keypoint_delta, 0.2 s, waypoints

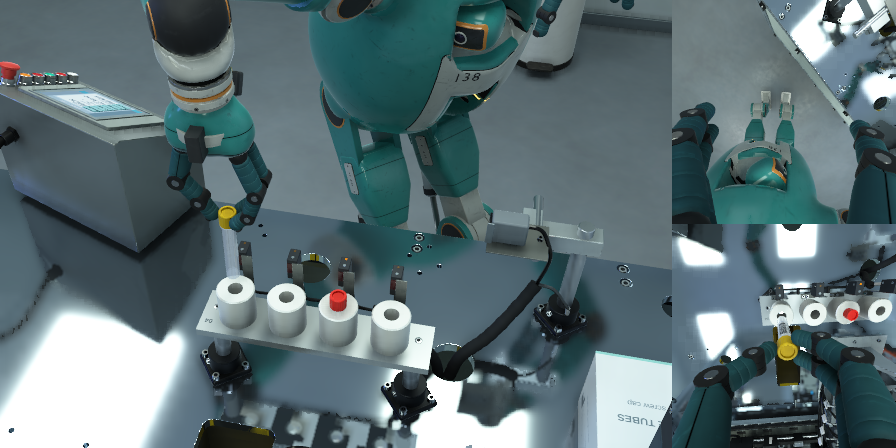R -117 601 654, 5 100 0, 98 -5 -20, 13, tips 0 -15 145, 12 15 147, -12 16 147. L 332 543 985, 0 100 0, -84 0 -55, 126, tips 0 75 145, 12 -74 147, -12 -74 147. Camera 898, 0 69 72, 100 -1 0

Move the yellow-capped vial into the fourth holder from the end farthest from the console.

R497513505507500494498500496t500501500i500499499m500499500 L500500500
